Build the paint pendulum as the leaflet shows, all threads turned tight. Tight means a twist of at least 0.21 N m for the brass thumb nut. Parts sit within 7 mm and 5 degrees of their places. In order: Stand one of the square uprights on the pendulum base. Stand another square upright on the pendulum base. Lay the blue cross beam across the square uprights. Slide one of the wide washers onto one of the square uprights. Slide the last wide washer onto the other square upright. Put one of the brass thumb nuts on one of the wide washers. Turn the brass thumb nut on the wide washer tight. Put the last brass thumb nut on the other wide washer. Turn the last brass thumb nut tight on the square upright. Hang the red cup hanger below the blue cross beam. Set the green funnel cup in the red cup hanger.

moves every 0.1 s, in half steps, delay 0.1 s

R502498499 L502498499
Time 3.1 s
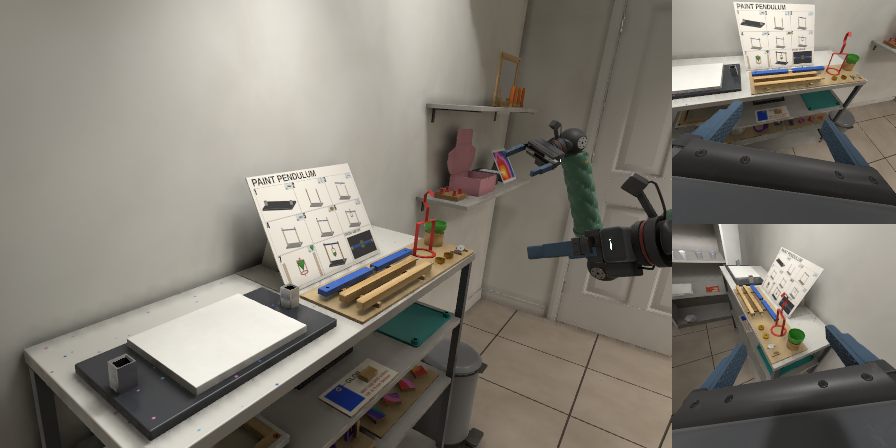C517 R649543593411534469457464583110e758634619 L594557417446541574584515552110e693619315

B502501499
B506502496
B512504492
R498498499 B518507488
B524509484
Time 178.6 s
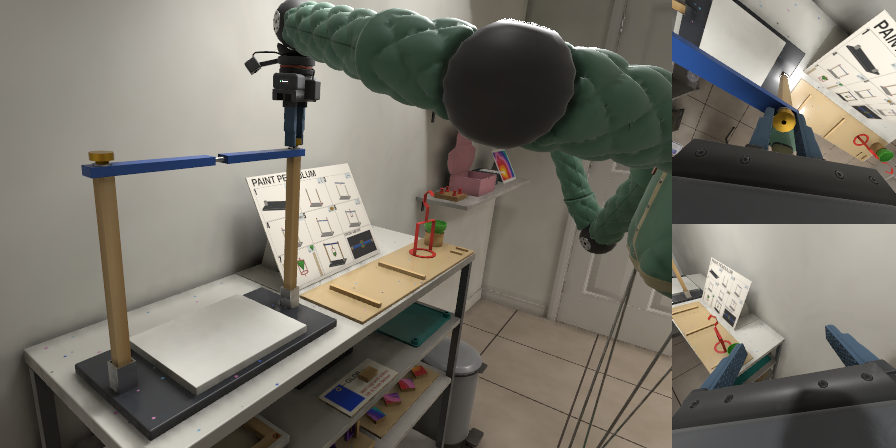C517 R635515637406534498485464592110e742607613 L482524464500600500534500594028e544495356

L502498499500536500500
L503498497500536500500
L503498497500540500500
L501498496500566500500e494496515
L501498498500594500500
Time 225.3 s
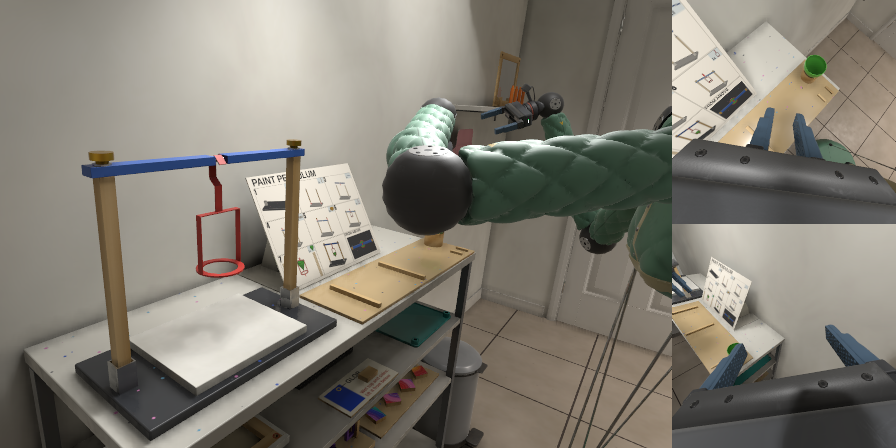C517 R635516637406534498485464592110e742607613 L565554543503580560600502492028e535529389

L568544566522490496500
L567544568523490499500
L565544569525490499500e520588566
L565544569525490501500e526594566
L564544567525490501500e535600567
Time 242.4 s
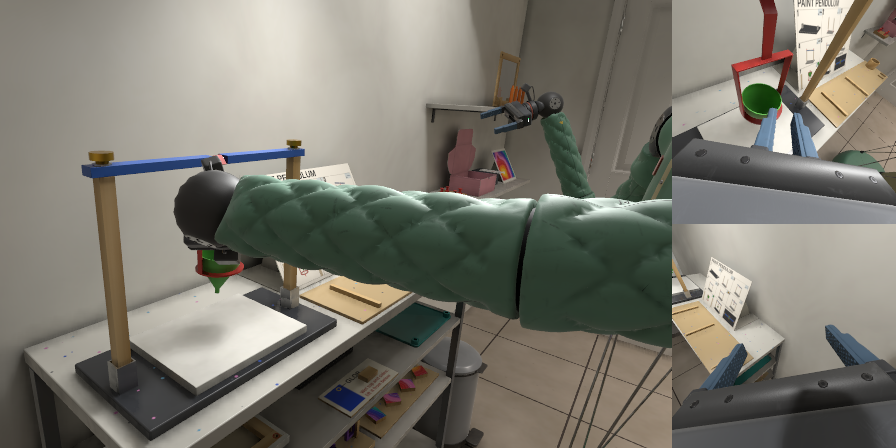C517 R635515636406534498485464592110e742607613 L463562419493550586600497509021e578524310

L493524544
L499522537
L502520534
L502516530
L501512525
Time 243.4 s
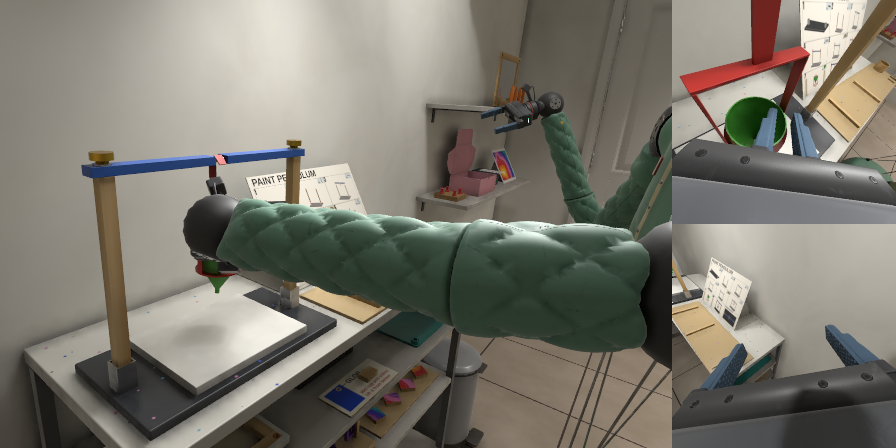C517 R635515636406534498485464592110e742607613 L461571432493550586600498509021e572529317

L504496501500500500485
hold
hold
hold
hold
hold
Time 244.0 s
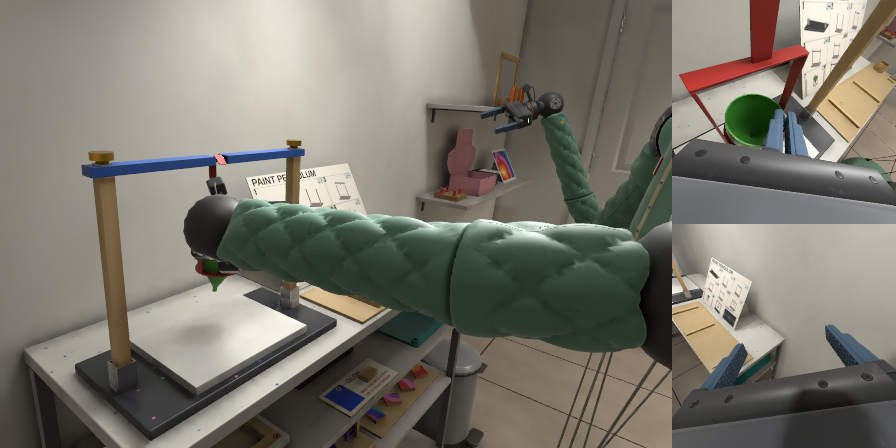C517 R635515636406534498485464592110e742607613 L461571433493550586600497509005e571529317

L502494501503500497500
L504492499507500492500
L505492497508500488500
L503492497508500488500
L502494499507500492500
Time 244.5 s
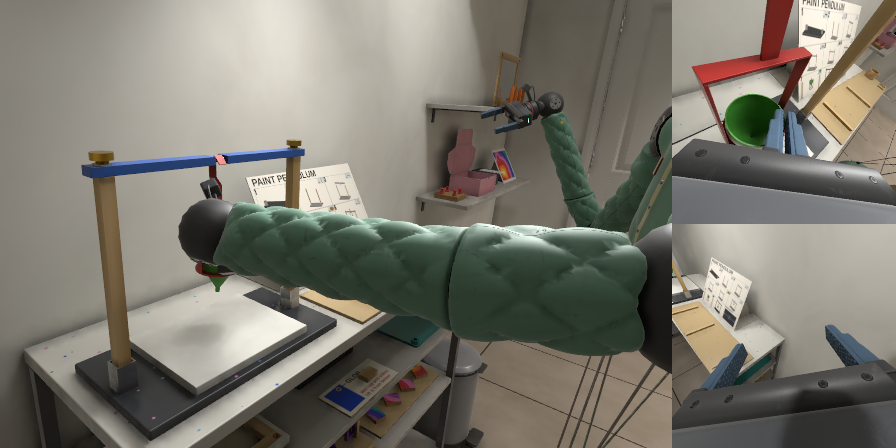C517 R635515636406534498485464592110e742607613 L462570432497545589599489509005e571530317

L504494499504500495500
hold
hold
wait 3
L504498501
L504500501
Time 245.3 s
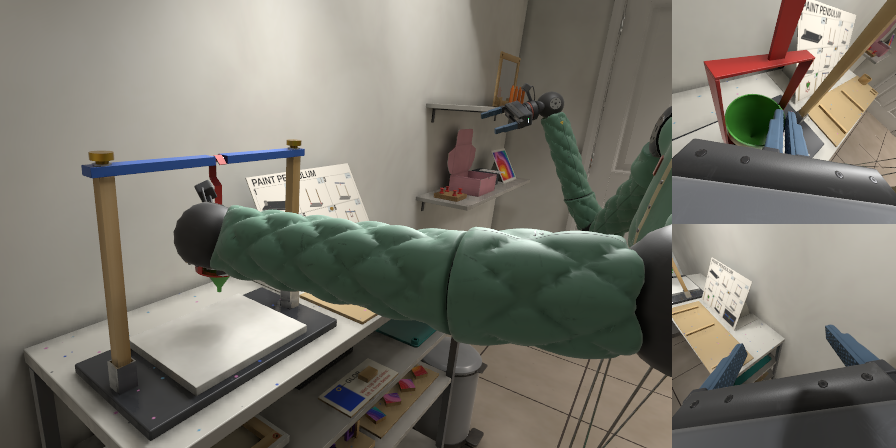C517 R635515636406534498485464592110e742607613 L462570432498544590599486509005e571530318

hold
hold
hold
L502498501500500500513
hold
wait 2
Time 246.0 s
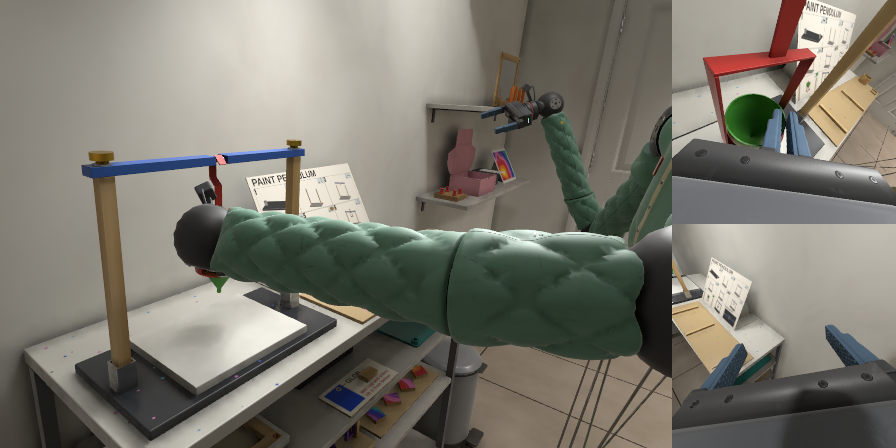C517 R635515636406534498485464592110e742607613 L462571432498544590599486509017e571531318

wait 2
L504494499
L504490495
L503486484
L504478472
L505472456
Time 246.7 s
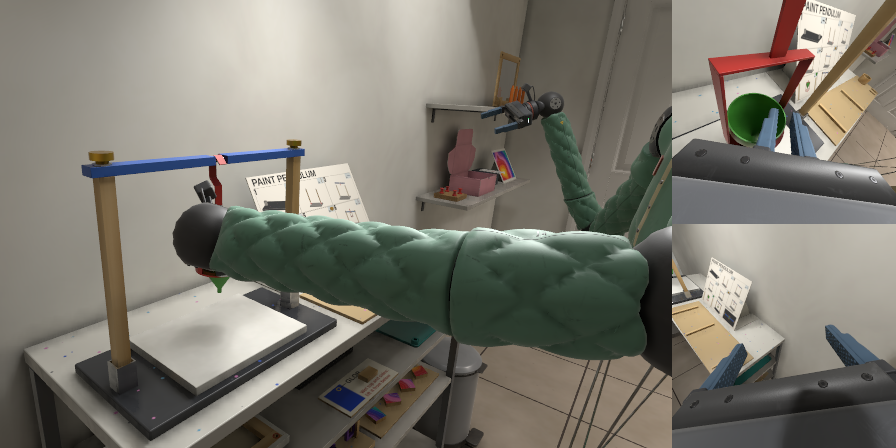C517 R635515636406534498485464592110e742607613 L462570430498544590599486509018e572530317

L506466439
L515466427500500500515
L532470422
L546474422500500500531
L554478424
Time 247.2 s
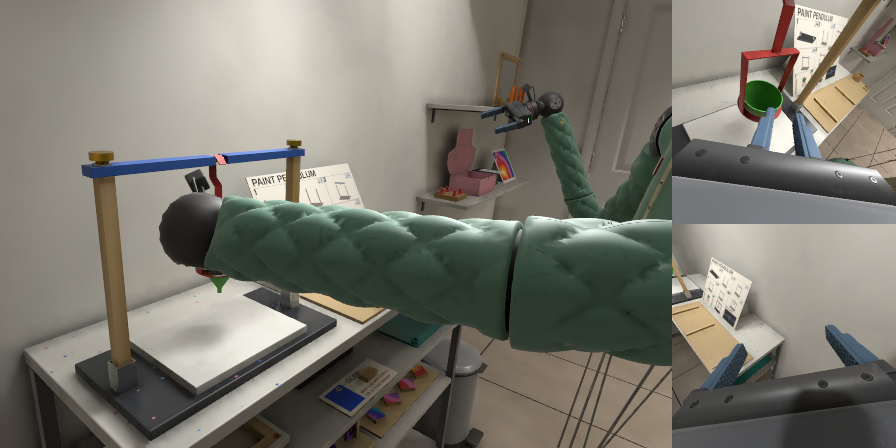C517 R635515636406534498485464592110e742607613 L465563413498544590599486509033e580525308

L548480435500500500510
L540484449
L526490468
L515494484
L508496494
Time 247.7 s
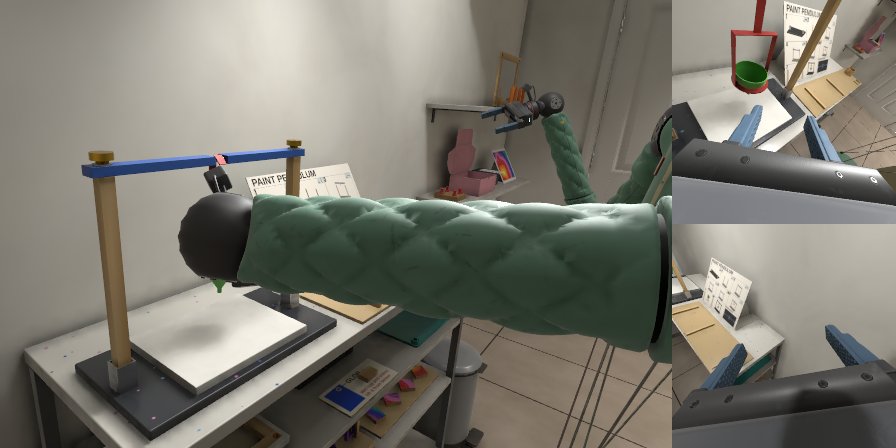C517 R635515636406534498485464592110e742607613 L476559397497544590599486510059e593517298

hold
hold
hold
hold
hold
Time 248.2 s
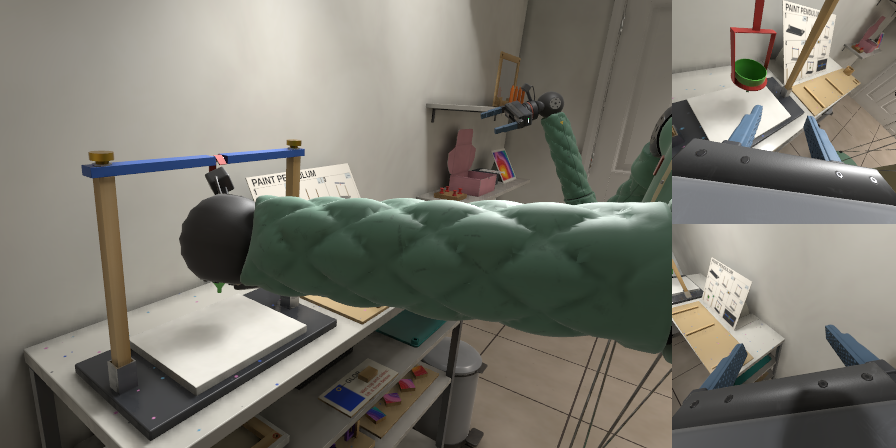C517 R635515636406534498485464592110e742607613 L476559396497544590599486509059e593517298

L502496501
hold
hold
hold
hold
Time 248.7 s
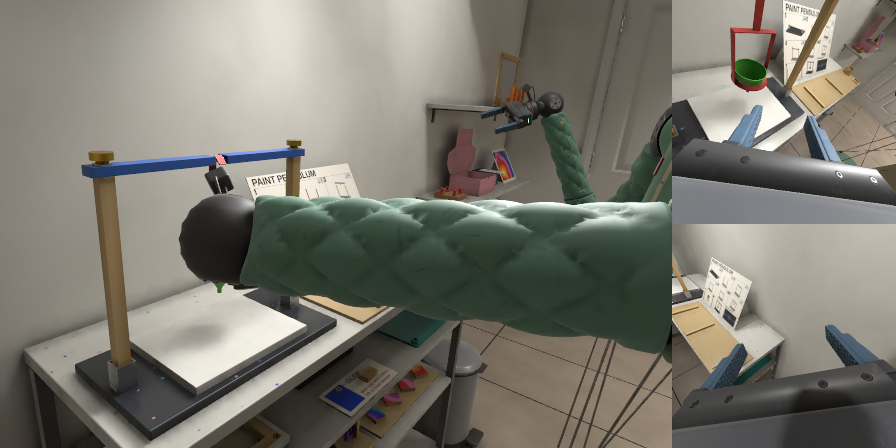C517 R635515636406534498485464592110e742607613 L476559396498544590599486509059e593517298

done
